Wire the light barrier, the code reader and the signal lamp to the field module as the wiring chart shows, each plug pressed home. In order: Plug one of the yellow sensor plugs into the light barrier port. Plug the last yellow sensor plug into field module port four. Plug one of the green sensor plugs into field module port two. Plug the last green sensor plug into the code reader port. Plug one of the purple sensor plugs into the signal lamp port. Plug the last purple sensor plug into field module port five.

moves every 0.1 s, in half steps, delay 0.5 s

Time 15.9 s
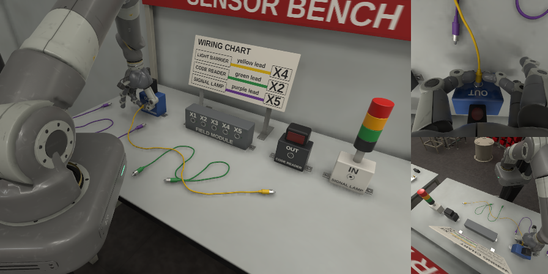C535 R436633496505600506417500556012t500480658i530594677m500516660r470594676e448509411

R498486497i500506494r500509493
R497474490i500504496
R502464476500506500500r500503497
R510462457498514501500i500502499
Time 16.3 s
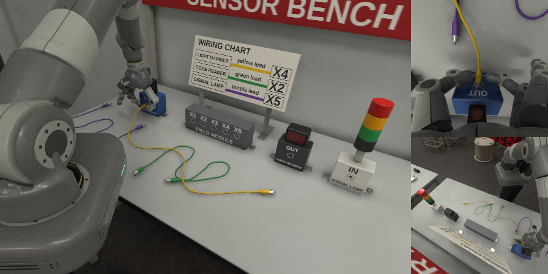C535 R436633496505600507417500556026t500474658i530618663m500523660r470615665e448509411

R530466439498522501500r500501499
R551474423498524501500
R569480415498524501500
R577484413497522502500
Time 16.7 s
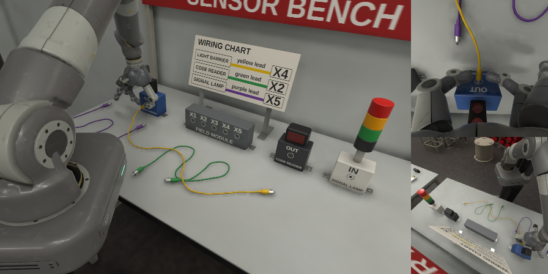C535 R436629495505600507417500556025t500475658i530623658m500523660r470623658e448506410

R582488413497520502500
R584490413497520502500
R586492412497518502500
R587494414498516501500
